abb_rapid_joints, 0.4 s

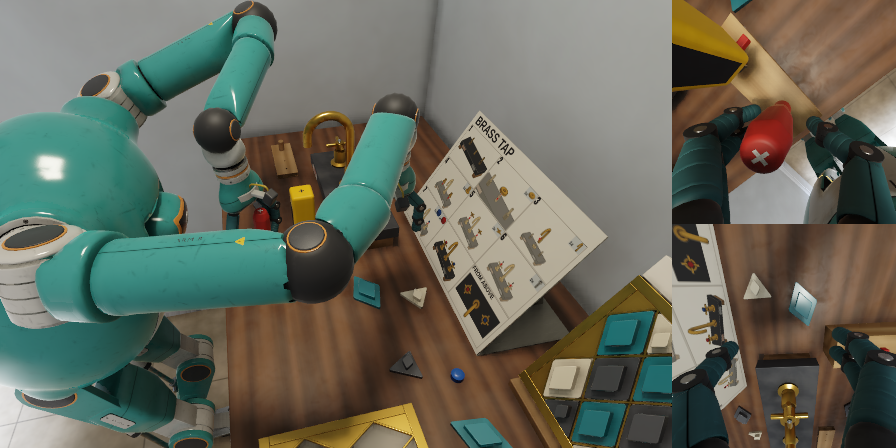R joints 109 44 -68 79 93 -97 -121, 557 -78 150, 0 0 -100, -100 -1 0, 104, tips 0 -61 146, 12 60 147, -12 60 147. L joints 129 39 -84 128 -83 77 -21, 314 -17 132, 14 -2 -99, -72 -69 -9, 49, tips 0 34 146, 12 -33 147, -12 -32 146. Torso joints 426. Base. Camera 342 -656 692, 15 74 -65, 98 -21 -2
T_ROB_R: MoveAbsJ [108.8,43.8,-67.8,79.2,93.5,-97.3,-121.0], vmax, fine, tool0;
T_ROB_R: g_MoveTo 103.6;
T_ROB_R: Set_thumb [0.0,-60.6,145.9];
T_ROB_R: Set_index [11.5,60.2,146.6];
T_ROB_R: Set_middle [-11.5,60.0,146.9];
T_ROB_L: MoveAbsJ [128.6,39.0,-84.3,127.8,-83.1,76.6,-20.7], vmax, fine, tool0;
T_ROB_L: g_MoveTo 49.4;
T_ROB_L: Set_thumb [0.0,33.8,145.5];
T_ROB_L: Set_index [11.5,-33.1,146.6];
T_ROB_L: Set_middle [-11.5,-32.4,146.1];
Set_torso [426.5];
Set_base [0.0,0.0,0.0];

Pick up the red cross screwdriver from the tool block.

T_ROB_R: Set_thumb [0.0,-60.8,145.9];
T_ROB_R: Set_index [11.5,59.8,146.2];
T_ROB_R: Set_middle [-11.5,60.2,146.1];
T_ROB_L: MoveAbsJ [128.1,40.2,-82.3,123.4,-76.1,78.0,-22.7], vmax, fine, tool0;
T_ROB_L: g_MoveTo 49.3;
T_ROB_L: Set_thumb [0.0,33.8,145.6];
T_ROB_L: Set_index [11.5,-33.0,146.7];
T_ROB_L: Set_middle [-11.5,-32.8,146.2];
Set_base [0.0,-0.1,0.0];
